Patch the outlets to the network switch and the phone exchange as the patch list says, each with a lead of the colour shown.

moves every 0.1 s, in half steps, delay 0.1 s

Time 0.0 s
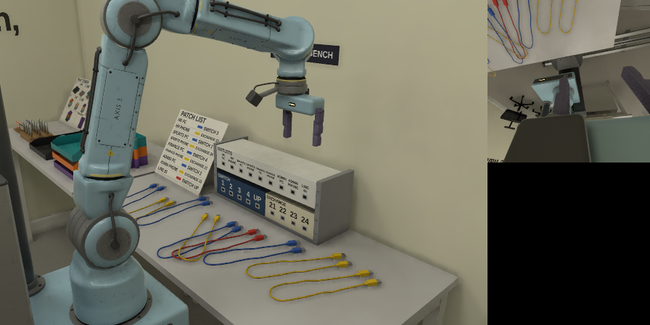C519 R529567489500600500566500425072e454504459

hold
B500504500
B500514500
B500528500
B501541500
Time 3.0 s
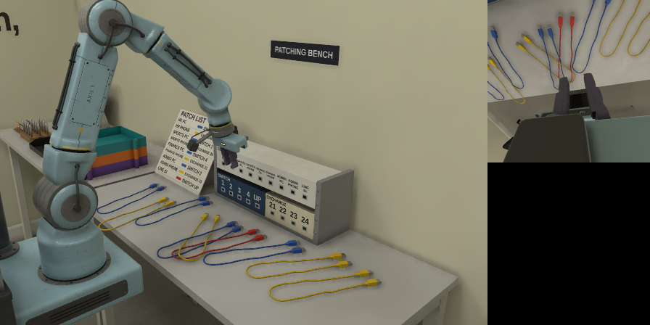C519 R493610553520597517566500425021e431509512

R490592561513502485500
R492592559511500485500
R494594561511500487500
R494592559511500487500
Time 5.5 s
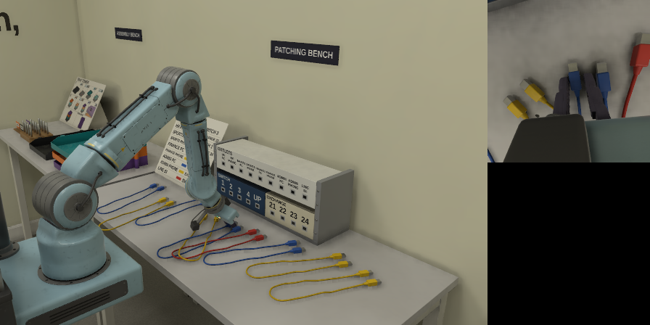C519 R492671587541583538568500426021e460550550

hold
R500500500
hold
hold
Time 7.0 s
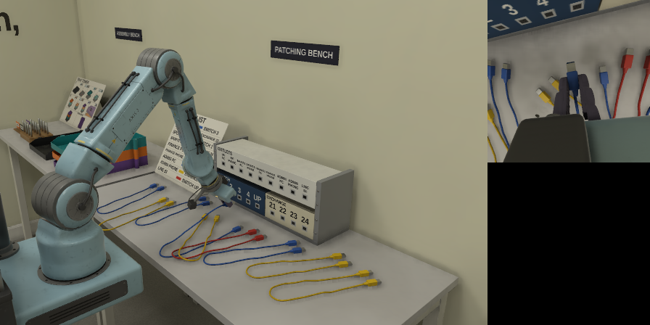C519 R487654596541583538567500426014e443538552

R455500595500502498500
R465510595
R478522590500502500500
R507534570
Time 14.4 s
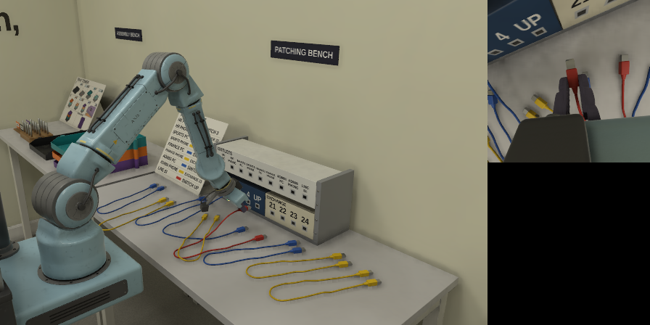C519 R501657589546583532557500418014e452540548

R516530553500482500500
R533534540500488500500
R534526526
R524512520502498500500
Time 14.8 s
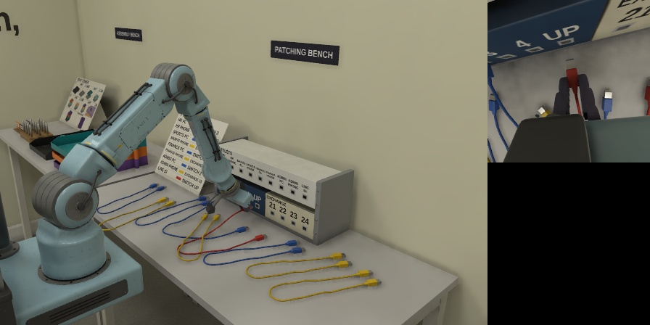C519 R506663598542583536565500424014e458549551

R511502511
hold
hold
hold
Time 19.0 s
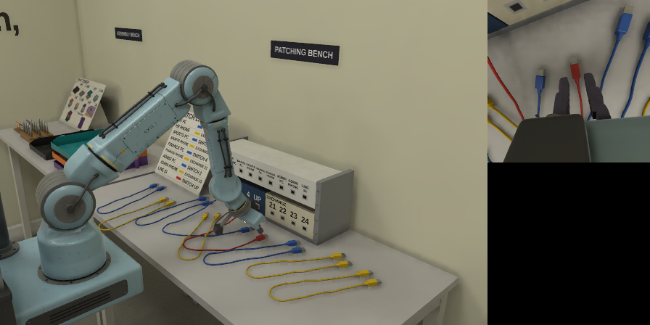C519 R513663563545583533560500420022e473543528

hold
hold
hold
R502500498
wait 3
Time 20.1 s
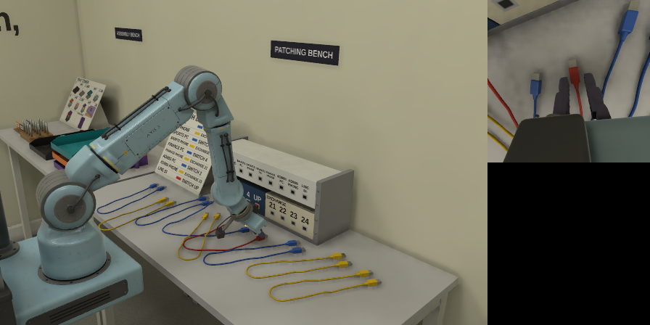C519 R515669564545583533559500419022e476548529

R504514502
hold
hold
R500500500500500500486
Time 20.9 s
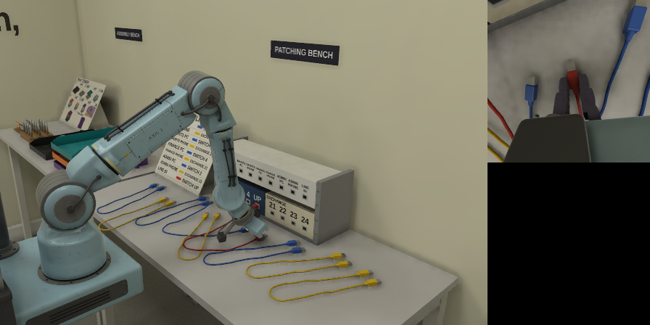C519 R516671564545583533559500419014e477550530

hold
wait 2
R498468502
R496436502500502500500
R498422496500514500500
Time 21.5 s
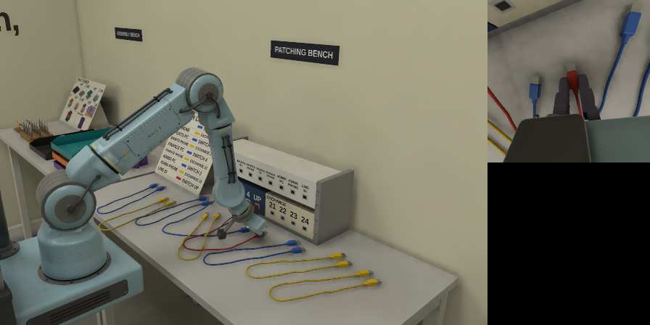C519 R515664564546583533559500419014e473544529

R503430488500526500500
R500452468500532500500
R498472446500536500500
R497486434500538500500
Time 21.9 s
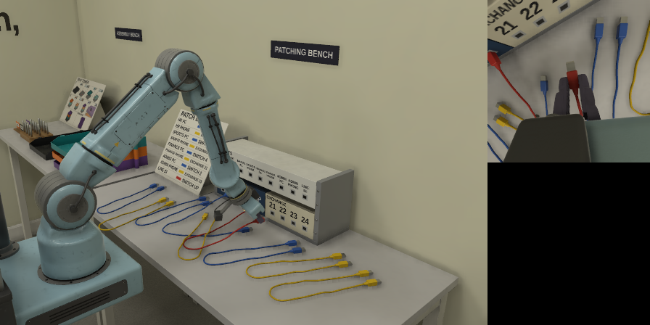C519 R515652557552583521538500407014e462534530

R497494432500536500500
R499496430500536500500e492490495
R499496430500538500500
R495498430500536500500
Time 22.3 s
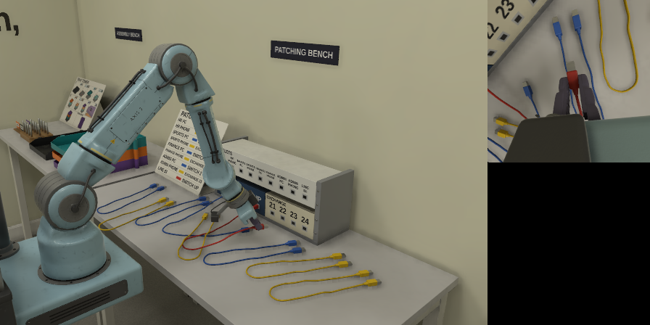C519 R515651542556583506510501401014e460532530

R493500434498536500500
R489502435498536500500
R485506435500538500500
R481510435500538500500
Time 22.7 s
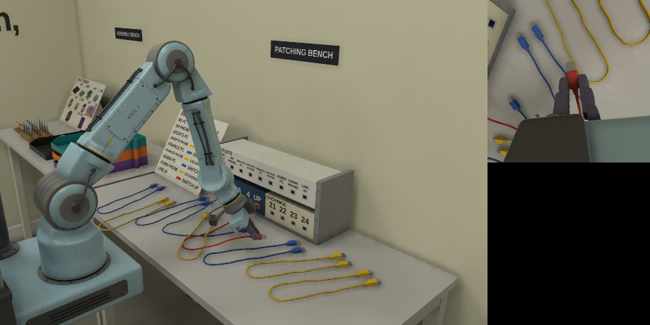C519 R512651527555583490482500402014e458532531

R477512437500536500500
R474518440500536502500
R472522444500536502500
R470522448498536500500
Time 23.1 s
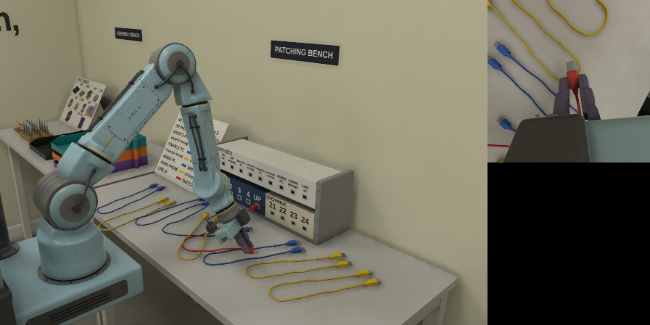C519 R507655514550583476456501410014e460534532

R466522448498536500500
R464526448500536500500
R464528446500538500500
R471536454500536500500
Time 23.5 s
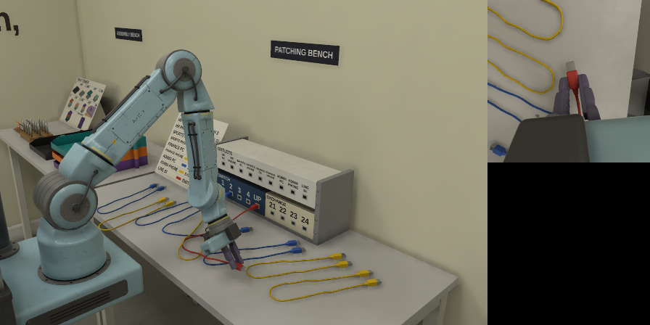C519 R499661502542583463433500426014e464539535

R479542463500534500500e535542508
R491542481500524502500e529542510
R495538492500514502515e523538512
R498522498500506500508e513522507
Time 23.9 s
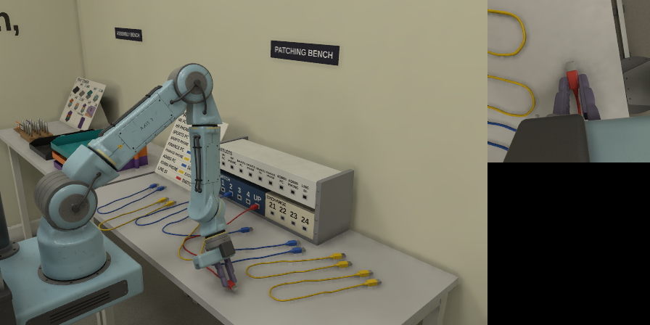C519 R496670497533583455420500440017e470548537

Re504508502
hold
R500500502
hold
R500500500
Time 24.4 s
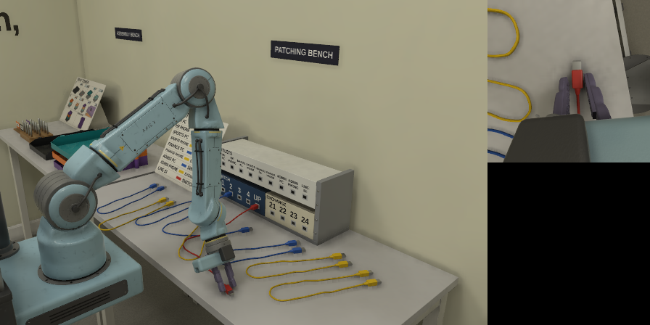C519 R496671497533583455419500441022e471549538

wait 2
R502470500
R502444500e456452501
R501448510500494500500e456454499
R502464522498484500500
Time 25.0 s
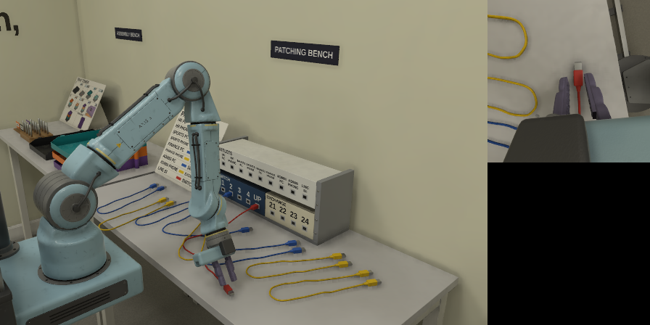C519 R497664497533583455419500441022e466543538

R496482534498474500500
R495494544500468500500
R496500550502466500500
R494502551500464500500
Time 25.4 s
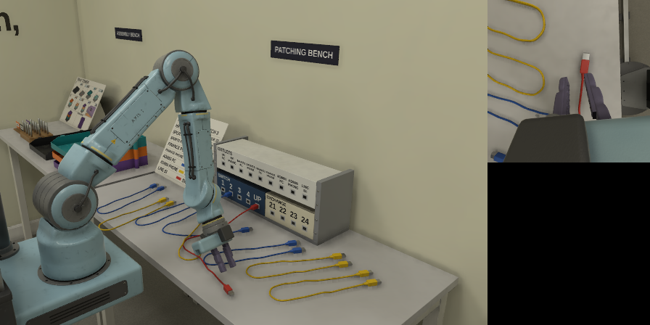C519 R496659506542583463434500425022e460537537

R492502551500464500500
R492504551500464500500
R489504549500464500500
R489504549502464500500
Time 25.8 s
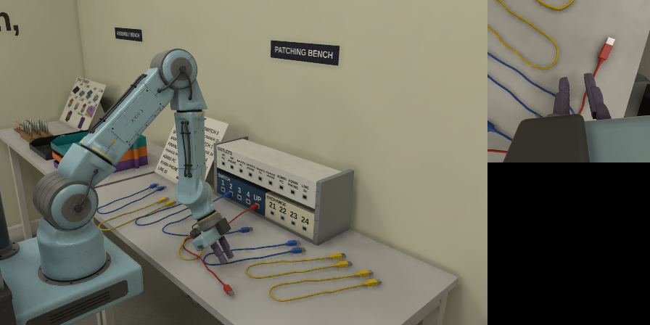C519 R494660517550583476457500410022e459537538

R490502551502464500500
R491500549500466500500
R491500549500466500500
R493502549500464500500
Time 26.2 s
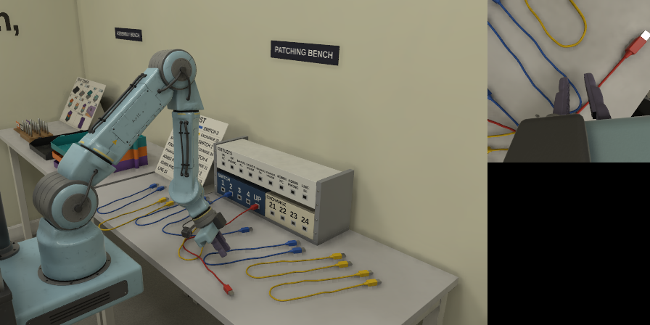C519 R492660528555583490483500401022e458537538

R491504549500464500500
R490502551500464500500
R489502549502464500500
R491502549502464500500
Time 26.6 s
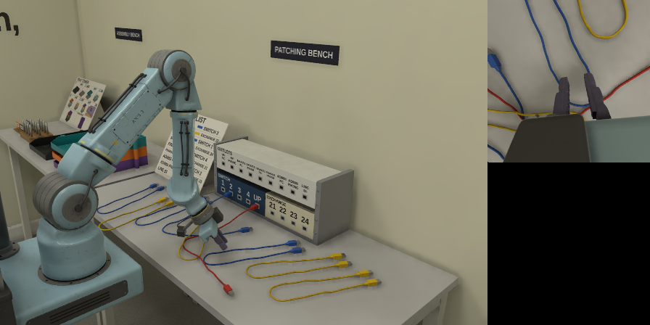C519 R490661539555583506510500401022e458537539

R491502549500464500500
R492502551500464500500
R490500551500464500500
R489500549500464500500
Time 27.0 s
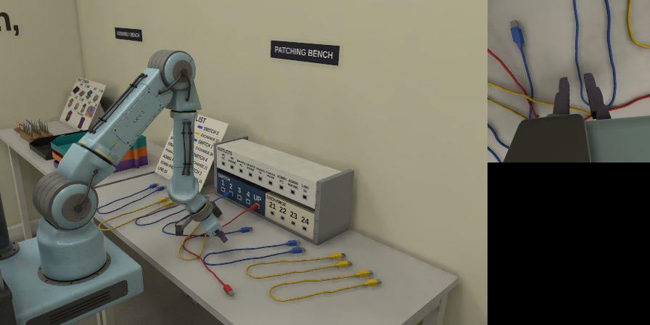C519 R488661550552583521537500407022e458537539

R489500549500464500500
R489502549502464500500
R489502547502466500500
R489500549500464500500
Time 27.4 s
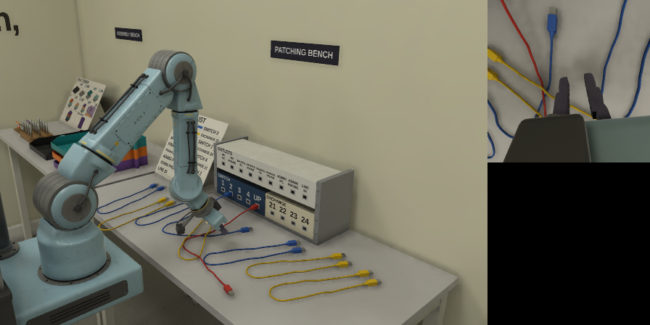C519 R486662561544583534561500421022e459538539

R490500551500464500500
R489502547500464500500
R491502549500464500500
R493500549500464500500
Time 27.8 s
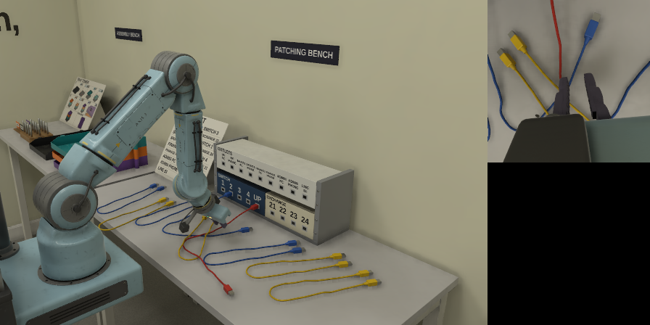C519 R483662572533583545581500441022e461539538

R489500549500464500500
R485502549500466500500
R483502547500464502500
R487502543502464502500
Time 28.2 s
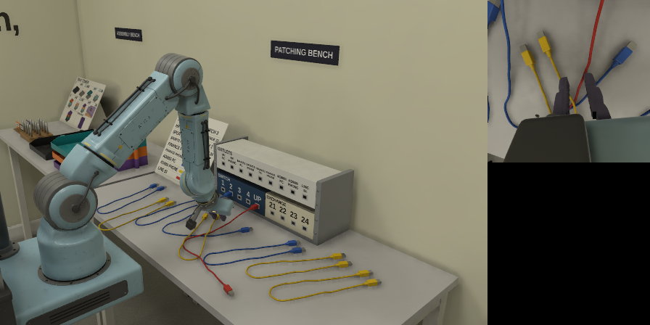C519 R481662583520583552593500464022e464541537

R491502543502466500500
R491502541500470500500
R494502525500482500500
R498500506
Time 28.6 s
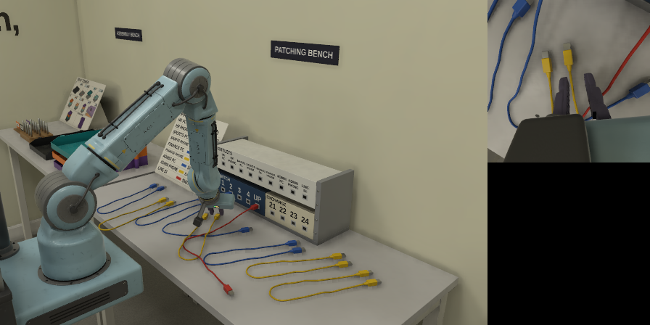C519 R478663592507583556599500488022e469544534

hold
hold
R499506520500510500500
R499514540500518500500
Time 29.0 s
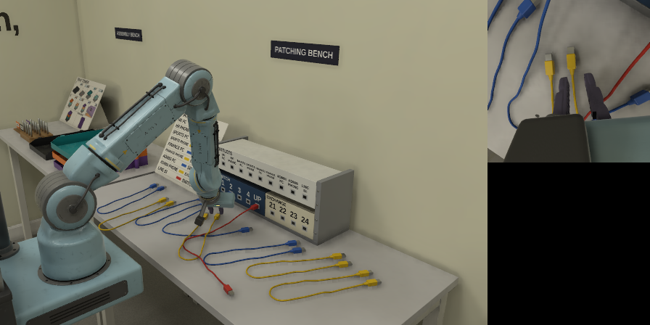C519 R478663592507583556599500487022e468545537

R497526538500514500500
R500532522500508500500
R501528512
R499522508
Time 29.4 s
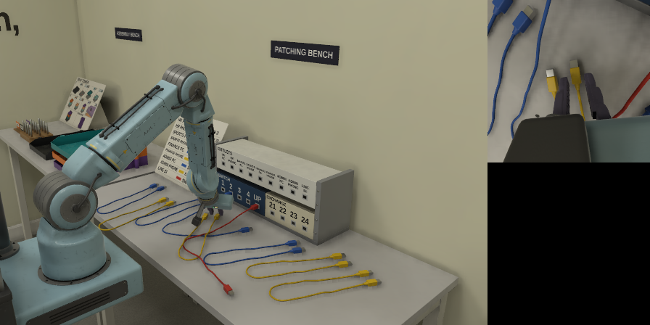C519 R478669599512583555598500479022e465550545

R498512502
R500504500
hold
R500498500500500500486
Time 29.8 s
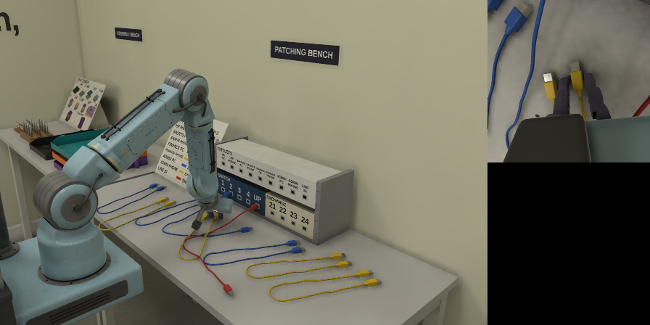C519 R478671600512583555598500479022e465551546

hold
R500500500
hold
hold
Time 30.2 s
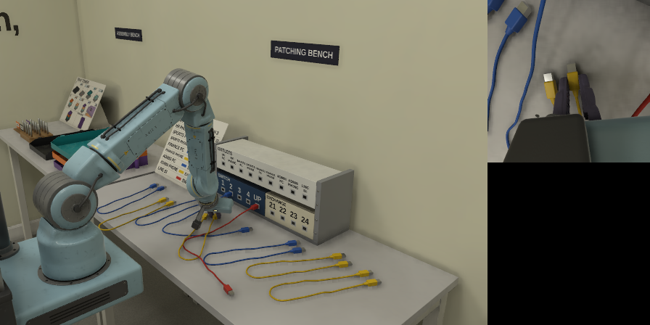C519 R478671600512583555598500479014e465551546

hold
R500496500
R502468500
R506440498500502500500
R517426487500506500500
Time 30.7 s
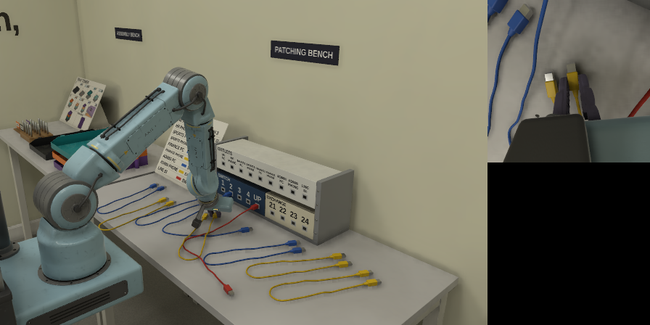C519 R478666600512583555598500478014e464546542

R532430478500512500500
R557452460500520500500
R576482444500528500500
R586498436500532500500
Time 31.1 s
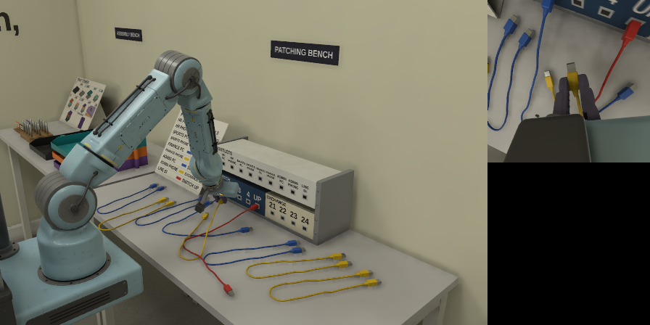C519 R486654595517583553595500469014e463538534

R584500434500534500500
R584498434500534500500
R584500436500532500500
R582510446500532500500
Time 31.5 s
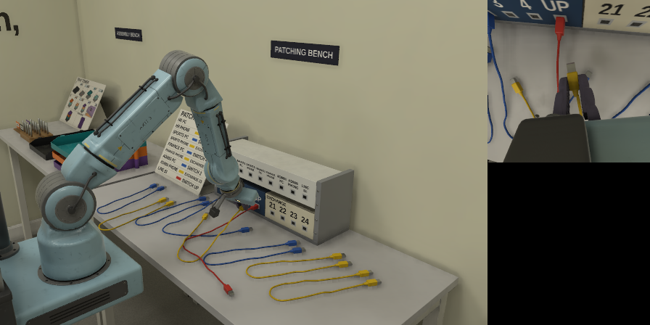C519 R507653578531583547583500444014e469538525

R580524464500532500500
R568536495498528500500
R553540518498520500500
R538530529500512498500
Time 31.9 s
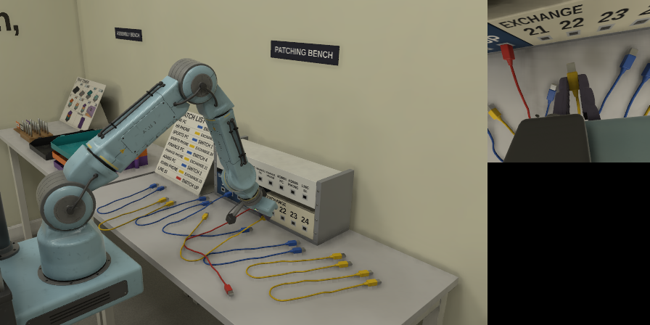C519 R523659573540583538568501427014e473546530

R526518526
R513506515
hold
hold
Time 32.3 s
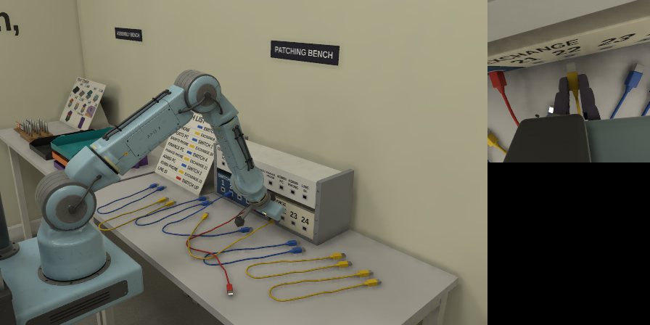C519 R528663577542583537566500424014e474550533

hold
R504502504502500498500
R509500507506500494500
R511502507
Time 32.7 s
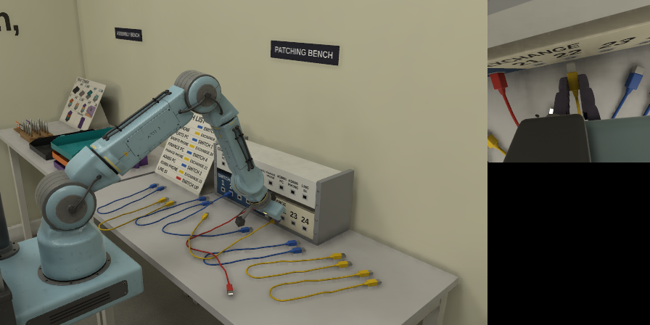C519 R529663578544581539566500424014e474550534

R511502507
R515500511
R515500513
R517500513
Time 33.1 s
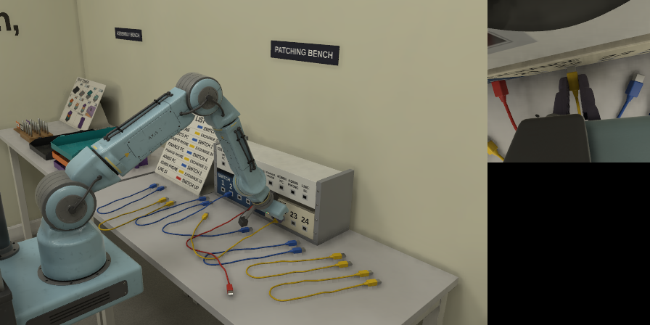C519 R531663580545581539565500424014e475552534

R515500513
hold
hold
R502500502
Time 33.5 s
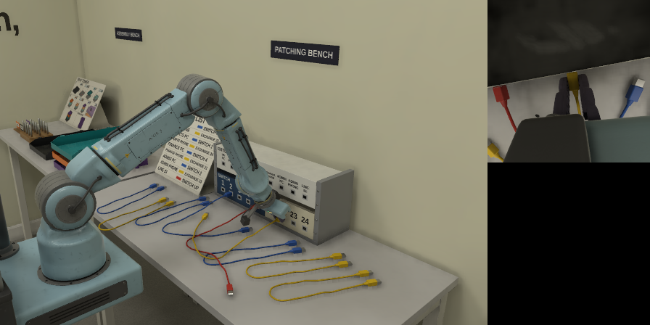C519 R532663581544581538565500424014e476553534

R498500498
R496500498
hold
hold
R496500498500500500514
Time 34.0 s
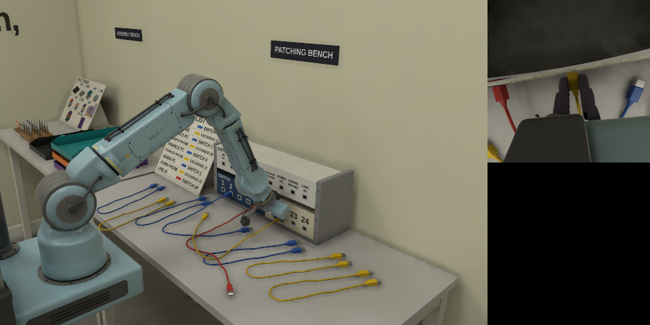C519 R532663581545580539566500424014e475552534

R496500498500500500508
R498498498
hold
R498500500
